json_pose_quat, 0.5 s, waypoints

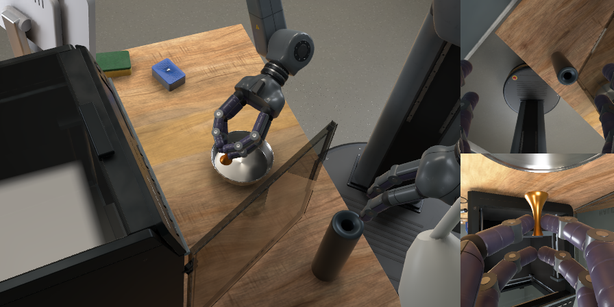R 407 -427 885, 88 -19 -44, 21 98 0, 5, tips 22 -11 176, 22 13 177, -22 9 175, -22 -9 175. L 593 -39 1159, 0 0 -100, 0 -100 0, 151, tips 22 88 176, 22 -88 176, -22 -88 176, -22 88 176. Camera 1107 -204 1907, -55 -17 -82, -39 92 7
{"right": {"position": [0.407, -0.427, 0.885], "rotation": [0.528, 0.087, 0.843, -0.057], "gripper": 0.005, "thumb": [0.022, -0.011, 0.176], "index": [0.022, 0.013, 0.177], "middle": [-0.022, 0.009, 0.175], "ring": [-0.022, -0.009, 0.175]}, "left": {"position": [0.593, -0.039, 1.159], "rotation": [0.000, -1.000, 0.000, 0.000], "gripper": 0.151, "thumb": [0.022, 0.088, 0.176], "index": [0.022, -0.088, 0.176], "middle": [-0.022, -0.088, 0.176], "ring": [-0.022, 0.088, 0.176]}}

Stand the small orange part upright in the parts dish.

{"right": {"position": [0.356, -0.404, 0.863], "rotation": [0.528, 0.082, 0.843, -0.054], "gripper": 0.000, "thumb": [0.022, -0.009, 0.175], "index": [0.022, 0.009, 0.175]}, "left": {"position": [0.594, -0.039, 1.159]}}
